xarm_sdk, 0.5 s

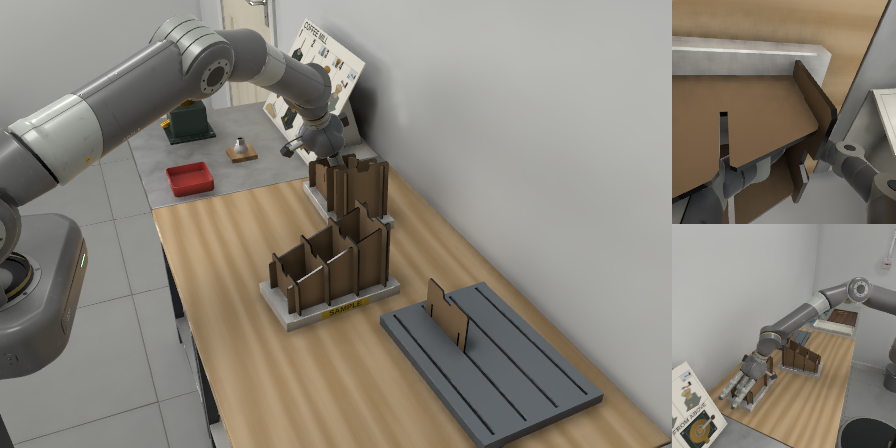R 635 613 69, 26 36 -90, -29 91 28, 19, tips 0 -11 176, 30 126 155, 0 32 177, -30 126 156. Camera 415 -767 825, 13 83 -55, 99 -16 -1
arm.set_servo_cartesian([635.0, 613.2, 68.8, 162.8, 20.2, -168.2])
arm.set_gripper_position(107)
arm.move_thumb(0.0, -10.8, 175.7)
arm.move_index(30.3, 126.3, 155.2)
arm.move_middle(0.0, 31.7, 177.0)
arm.move_ring(-30.3, 126.2, 155.6)

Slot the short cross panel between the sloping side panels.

arm.set_servo_cartesian([635.2, 611.1, 102.0, 162.8, 20.2, -168.5])
arm.set_gripper_position(99)
arm.move_thumb(0.0, -10.8, 175.4)
arm.move_index(30.3, 126.3, 155.1)
arm.move_middle(0.0, 30.8, 177.2)
arm.move_ring(-30.3, 125.6, 156.2)
